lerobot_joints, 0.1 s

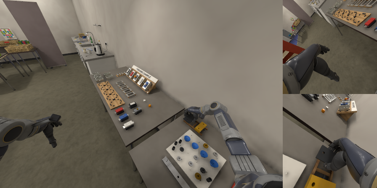R joints 57 54 -52 52 68 -68 -53, 579 -427 53, 0 0 -100, 87 49 0, 52, tips 14 12 124, 21 78 125, 4 79 125, -13 79 122, -28 74 109. L joints 91 63 -66 123 52 -95 37, 391 389 244, 0 0 -100, -92 -39 0, 96, tips 15 12 123, 21 -106 124, 4 -106 125, -13 -107 122, -28 -104 102. Torso joints 654. Base. Camera 120 -6 678, 79 -5 -61, -7 -100 0
{"right_j1.pos": 56.5, "right_j2.pos": 53.6, "right_j3.pos": -51.6, "right_j4.pos": 52.5, "right_j5.pos": 67.7, "right_j6.pos": -67.6, "right_j7.pos": -52.5, "right_grip.pos": 54, "right_thumb_x.pos": 14.1, "right_thumb_y.pos": 11.7, "right_thumb_z.pos": 124.4, "right_index_x.pos": 20.8, "right_index_y.pos": 78.1, "right_index_z.pos": 125.3, "right_middle_x.pos": 4.0, "right_middle_y.pos": 78.6, "right_middle_z.pos": 125.4, "right_ring_x.pos": -12.6, "right_ring_y.pos": 78.8, "right_ring_z.pos": 121.9, "right_little_x.pos": -27.7, "right_little_y.pos": 74.2, "right_little_z.pos": 109.1, "left_j1.pos": 90.8, "left_j2.pos": 63.2, "left_j3.pos": -65.6, "left_j4.pos": 123.5, "left_j5.pos": 52.0, "left_j6.pos": -95.4, "left_j7.pos": 36.8, "left_grip.pos": 100, "left_thumb_x.pos": 15.0, "left_thumb_y.pos": 12.0, "left_thumb_z.pos": 123.1, "left_index_x.pos": 21.1, "left_index_y.pos": -105.7, "left_index_z.pos": 124.2, "left_middle_x.pos": 4.0, "left_middle_y.pos": -106.2, "left_middle_z.pos": 125.3, "left_ring_x.pos": -12.6, "left_ring_y.pos": -106.9, "left_ring_z.pos": 121.5, "left_little_x.pos": -28.2, "left_little_y.pos": -104.4, "left_little_z.pos": 102.2, "t1.pos": 653.8, "forward.pos": 0.0, "left.pos": 0.0, "turn_left.pos": 0.0}

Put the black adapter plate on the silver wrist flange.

{"right_j1.pos": 59.6, "right_j2.pos": 50.1, "right_j3.pos": -53.6, "right_j4.pos": 66.3, "right_j5.pos": 62.6, "right_j6.pos": -70.7, "right_j7.pos": -41.7, "right_grip.pos": 37, "right_thumb_x.pos": 16.0, "right_thumb_y.pos": 40.7, "right_thumb_z.pos": 119.4, "right_index_x.pos": 20.8, "right_index_y.pos": 64.1, "right_index_z.pos": 123.3, "right_middle_x.pos": 4.0, "right_middle_y.pos": 70.6, "right_middle_z.pos": 124.4, "right_ring_x.pos": -12.5, "right_ring_y.pos": 76.5, "right_ring_z.pos": 121.4, "right_little_x.pos": -27.6, "right_little_y.pos": 74.0, "right_little_z.pos": 109.1, "left_j1.pos": 90.8, "left_j2.pos": 63.2, "left_j3.pos": -65.6, "left_j4.pos": 123.4, "left_j5.pos": 52.0, "left_j6.pos": -95.4, "left_j7.pos": 36.7, "left_grip.pos": 100, "left_thumb_x.pos": 15.0, "left_thumb_y.pos": 12.0, "left_thumb_z.pos": 123.1, "left_index_x.pos": 21.1, "left_index_y.pos": -105.7, "left_index_z.pos": 124.2, "left_middle_x.pos": 4.0, "left_middle_y.pos": -106.2, "left_middle_z.pos": 125.3, "left_ring_x.pos": -12.6, "left_ring_y.pos": -106.9, "left_ring_z.pos": 121.5, "left_little_x.pos": -28.2, "left_little_y.pos": -104.4, "left_little_z.pos": 102.2, "t1.pos": 653.8, "forward.pos": 0.1, "left.pos": 0.0, "turn_left.pos": 0.0}
